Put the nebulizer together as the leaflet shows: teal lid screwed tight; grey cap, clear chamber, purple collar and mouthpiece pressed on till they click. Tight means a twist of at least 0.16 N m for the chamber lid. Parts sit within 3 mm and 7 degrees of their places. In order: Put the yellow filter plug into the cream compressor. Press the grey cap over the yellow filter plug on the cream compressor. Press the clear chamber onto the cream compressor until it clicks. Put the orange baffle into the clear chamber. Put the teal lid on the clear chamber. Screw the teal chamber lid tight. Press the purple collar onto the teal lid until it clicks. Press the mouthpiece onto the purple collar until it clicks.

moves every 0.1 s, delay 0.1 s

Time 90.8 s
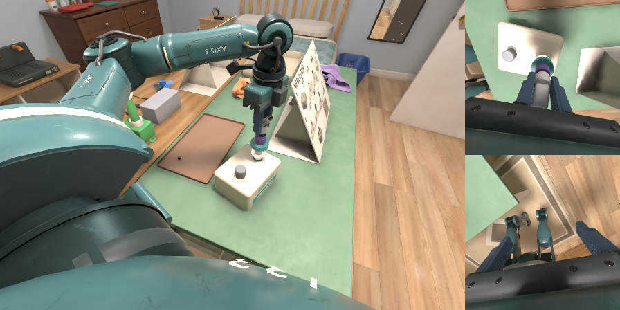C545 R582554251500600500574500433110e626533200 L518581359500600500562500579026e445538348 E544545

L500507500
L500499500
hold
hold
hold
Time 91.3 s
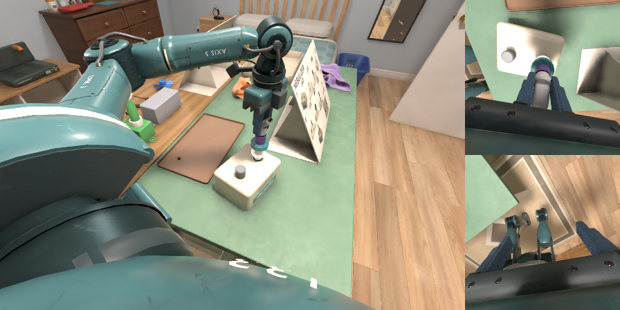C545 R582554250500600500574499433110e626533200 L518582358500600500562500579026e445538348 E544545

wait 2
L500499500
L500501500
L500504500
L500506500
L500508500
L500510500
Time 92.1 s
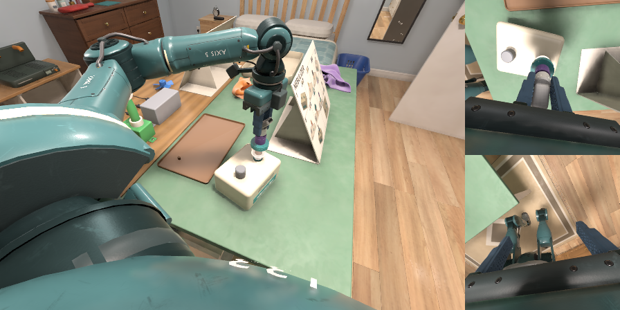C545 R582554251500600500574500433110e626533201 L518583359500600500562500579026e445538348 E544545

hold
L500500500
hold
hold
hold
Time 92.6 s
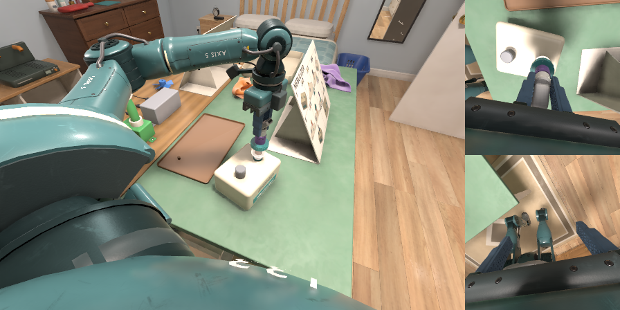C545 R582554250500600500574499433110e626533200 L518583359500600500562500579026e445538348 E544545

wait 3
L500499500
hold
hold
L500499500500500500515
hold
hold
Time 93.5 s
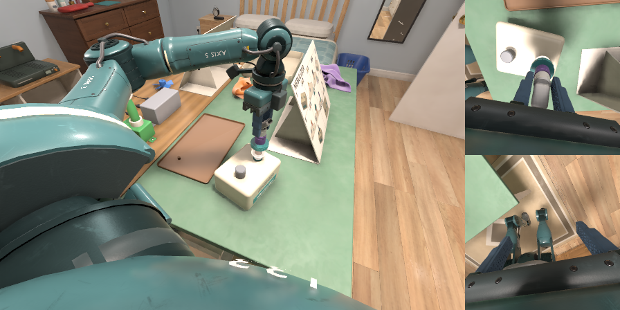C545 R582554251500600500574500433110e626533200 L518583359500600500562500579036e445538348 E544545

hold
L500497500
L500489500
L500477500
L500463500
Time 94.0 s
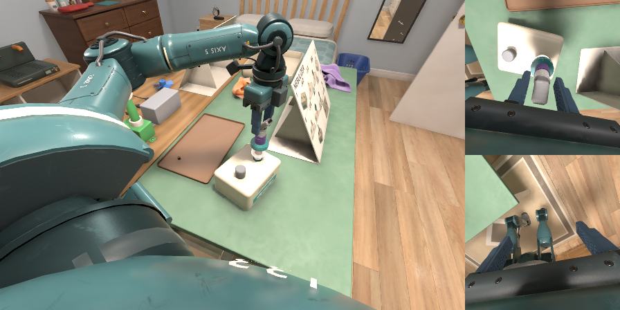C545 R582554251500600500574499433110e626533200 L518578359500600500562500579041e445537348 E544545

L498453496500500500539
L494450490e500477499
L489452484e496471497
L485456480e490468494
L487466481e489472493
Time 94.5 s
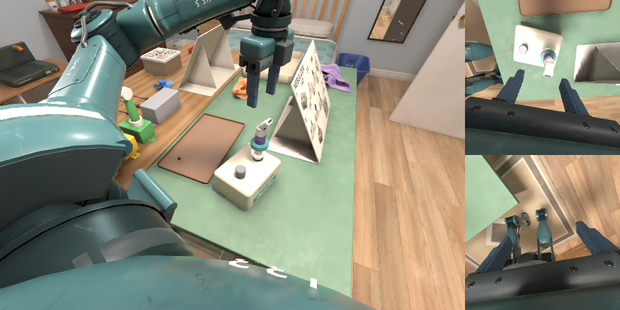C545 R582554251500600500574500433110e626533200 L514553352500600500562500578070e444524347 E544545

L490477486e492480494
L495487492e496488496
hold
hold
hold
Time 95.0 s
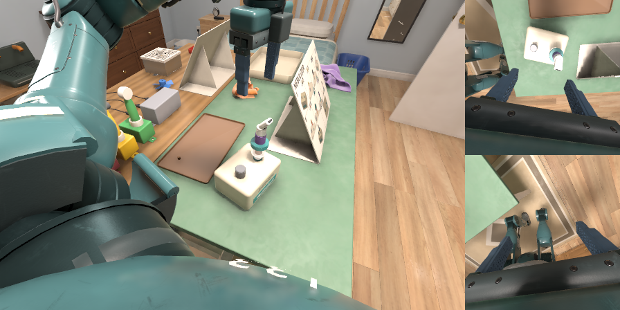C545 R582554250500600500574499433110e626533200 L512545348500600500562500578080e442518345 E544545

hold
hold
hold
hold
hold
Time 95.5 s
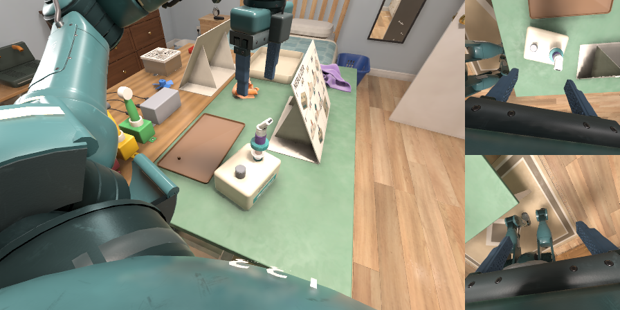C545 R582554251500600500574500433110e626533200 L512545348500600500562500578080e442518345 E544545

hold
hold
hold
hold
hold
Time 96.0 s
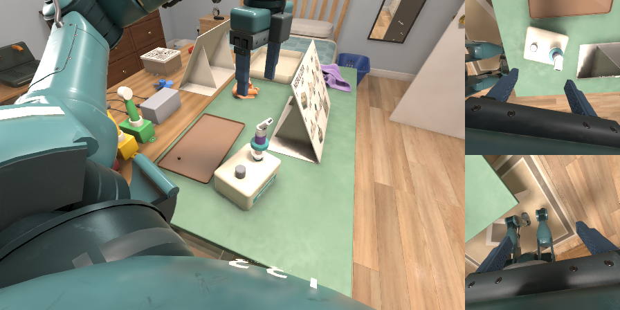C545 R582554251500600500574500433110e626533200 L512545348500600500562500578080e442518345 E544545

done
